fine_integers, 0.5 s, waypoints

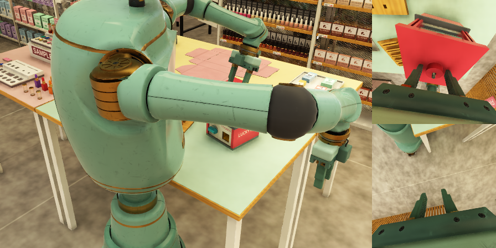R 507 -131 223, 0 0 -100, 61 80 0, 37. L 321 398 226, -28 -26 -92, 68 -73 0, 54. Base. Camera 206 -884 831, -5 85 -52, 100 6 0
50656,-13068,22264,10028,29746,-21,3657,32059,39826,22585,27405,10793,-5518,5449,0,0,0

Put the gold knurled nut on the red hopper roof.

50712,-13033,22253,10028,29750,-25,3657,34563,41749,25893,26889,12065,-5045,5448,3,-3,-2
